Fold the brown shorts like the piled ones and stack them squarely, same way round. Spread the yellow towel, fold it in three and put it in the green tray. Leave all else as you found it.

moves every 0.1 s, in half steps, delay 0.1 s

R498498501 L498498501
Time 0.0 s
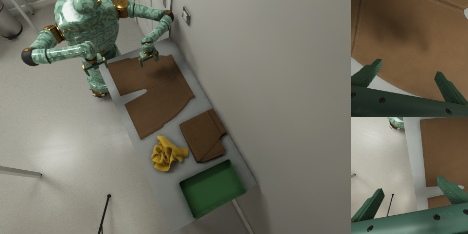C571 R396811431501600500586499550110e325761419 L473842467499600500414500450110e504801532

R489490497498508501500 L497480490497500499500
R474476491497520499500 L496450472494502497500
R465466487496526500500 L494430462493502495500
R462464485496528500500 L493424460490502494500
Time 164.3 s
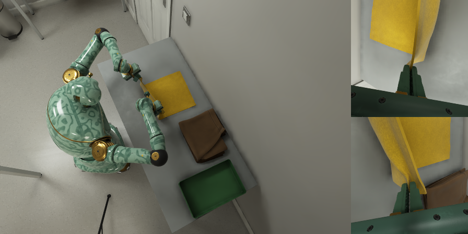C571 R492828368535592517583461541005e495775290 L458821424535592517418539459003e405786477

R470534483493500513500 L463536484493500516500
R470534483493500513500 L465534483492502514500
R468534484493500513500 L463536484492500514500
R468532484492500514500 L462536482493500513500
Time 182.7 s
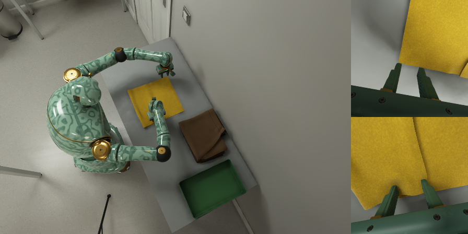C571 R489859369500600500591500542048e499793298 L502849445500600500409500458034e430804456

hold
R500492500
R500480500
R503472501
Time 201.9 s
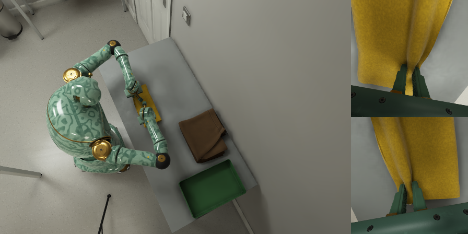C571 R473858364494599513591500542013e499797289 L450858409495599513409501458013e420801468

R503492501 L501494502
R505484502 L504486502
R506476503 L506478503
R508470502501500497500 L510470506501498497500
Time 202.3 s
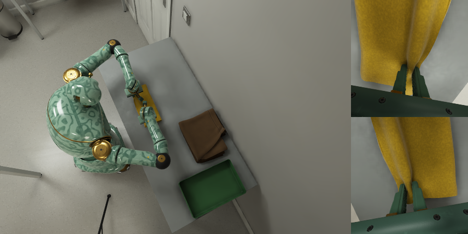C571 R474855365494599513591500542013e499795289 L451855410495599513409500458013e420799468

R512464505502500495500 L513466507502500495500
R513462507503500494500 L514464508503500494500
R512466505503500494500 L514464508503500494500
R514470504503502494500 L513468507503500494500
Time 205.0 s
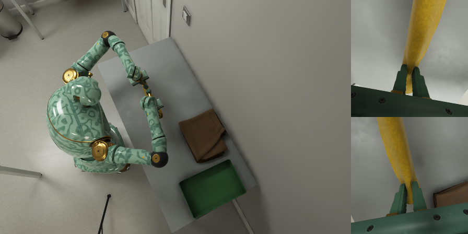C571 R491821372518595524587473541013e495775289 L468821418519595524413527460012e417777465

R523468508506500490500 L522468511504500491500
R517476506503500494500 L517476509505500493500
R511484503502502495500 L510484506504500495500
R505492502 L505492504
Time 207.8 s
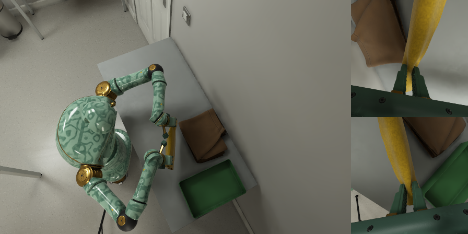C571 R506814285536593509593466485013e454773213 L514814335536593508407534516012e494775400

B506494459
B505496470
B503497482
B501499492
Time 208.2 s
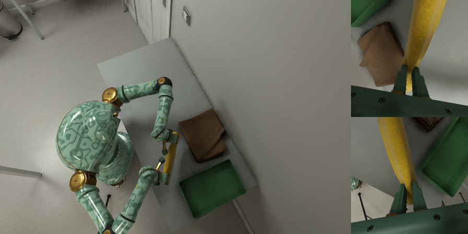C571 R503814269537593505591466475013e445773205 L515814318536593504410534525012e501775388

B503500492
B506500483
B510500472
B514499463
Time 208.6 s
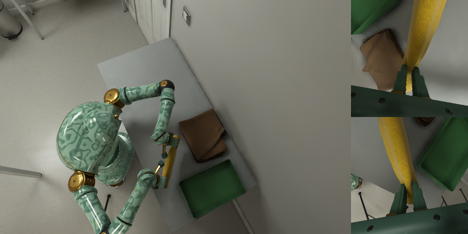C571 R501814264537593503589466472013e442773202 L516814313537593502411534529012e504775383

B516499456
B517500452
B517500451
B517499453
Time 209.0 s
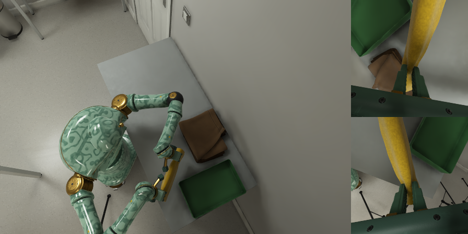C571 R499814246537593499585466460013e432773193 L519814293536593498415534540012e517775365

L498500501 B515499458
B512499465
B509500474
B506500485
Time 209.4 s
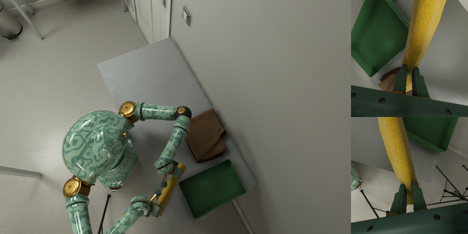C571 R494814230536593494579466450013e420773185 L520814273536593493421534550012e526775345

hold
hold
hold
hold
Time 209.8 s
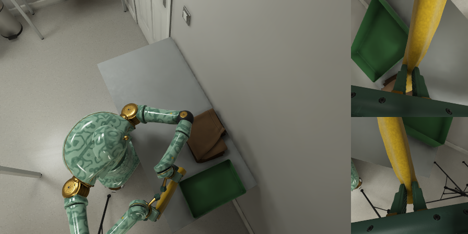C571 R492814227536593493578466448013e418773184 L520814269536593492422534553012e528775340

hold
R498498501500500500500 L498498501500500500500
R498498501 L498498501
hold
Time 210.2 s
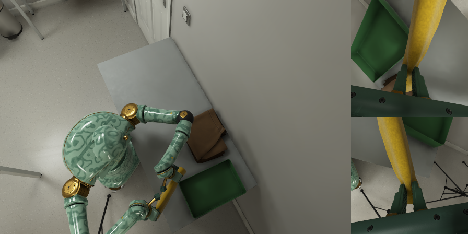C571 R492814227536593493578466448013e418773184 L520814269536593492422534552012e528775340

hold
hold
hold
hold
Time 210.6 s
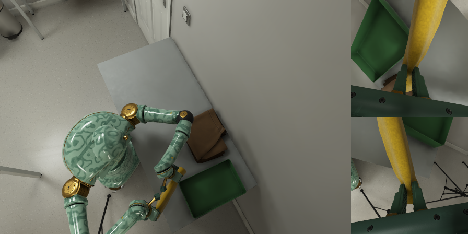C571 R492814227536593493578466448013e418773184 L520814269536593492422534552012e528775340

hold
hold
hold
hold
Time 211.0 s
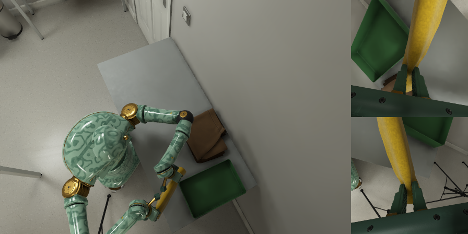C571 R492814227536593493578466448013e418773184 L520814269536593492422534552012e528775340

R504498500500502500500 L507498501500502500500
R512498500499504498500 L518498499501504497500
R519498501499506498500 L529498498501506497500
R523496501499510498500 L535496496501508497500
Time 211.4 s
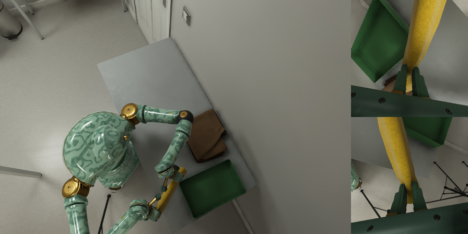C571 R494814227536593492577465447013e420773185 L522814269536593492423534554012e529776341

R531496501501512497500 L544496496500510496500
R538496502500512496500 L553496495500510496500
R540496502498512497500 L557496495500512496500
R539496503498512497500 L557496495500512496500
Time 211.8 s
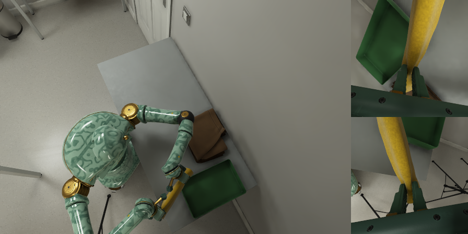C571 R502814227537592490572464441013e426772188 L532813268536592489428536559012e531782342

R539496503500514496500 L557496495499512494500e508536502
R539496503500514496500 L557498495499512494500e507538501
R539498503498512497500 L557498495500512496500e505532502
R540498505498512497500 L555496496500510496500e503528498
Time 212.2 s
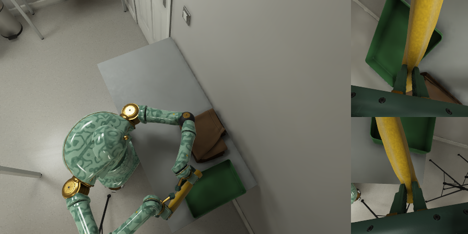C571 R510813228538591486566463435013e433771193 L544813266537592485434537566012e532789343

R538498506498514497500 L556498498501510493500
R538498506498512497500 L558498497501512493500
R539498508500512496500 L558498497499512494500
R539498508500514496500 L556498498499512494500
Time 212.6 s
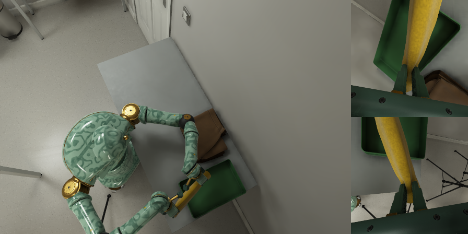C571 R519813230538591482559461430013e440771199 L556813264538591481441539571011e532794341

R537498509498514497500 L556498498502512495500
R538498511498514497500 L556498498502512495500
R540500510498514497500 L558498497500512496500
R541500511498514497500 L558502497500512496500
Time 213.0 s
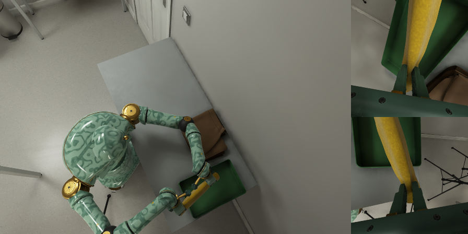C571 R528813232538590478551460424013e448771206 L568813263537590478449540576011e532797338

R539502512498514497500 L557502500499512494500
R537502513498514497500 L557502500499514494500
R539502512498514497500 L556502498500514496500
R539504512499514498500 L557504500500512496500
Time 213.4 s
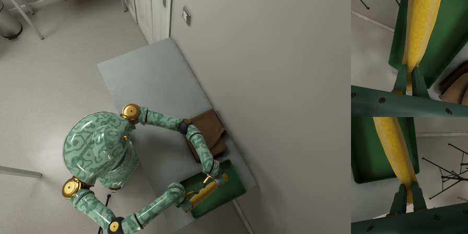C571 R537814235538589474543458420013e455772216 L580814262536589473458541581011e531798335

R540504514501516497500 L557504500499512494500
R539504517498514497500 L556504501499512494500
R534504515498512497500 L551502501502510495500
R527502512498510497500 L544502500502508495500
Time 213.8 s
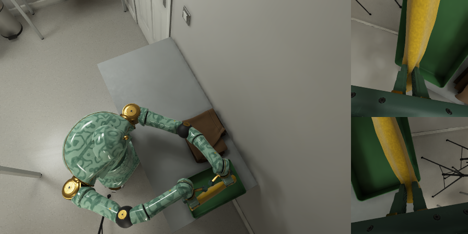C571 R546815238536589471535458416013e460774225 L590816261535589470465542584011e530797331

R520500507499508498500 L533500502500506496500
R515500506499508498500 L524498502500506496500
L514498504
R498498501
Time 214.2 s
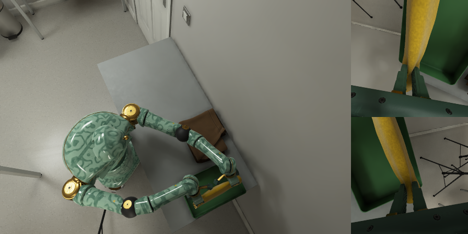C571 R551816240535588468530457415013e464777234 L597816261534588468471543586011e527792325

hold
hold
hold
hold
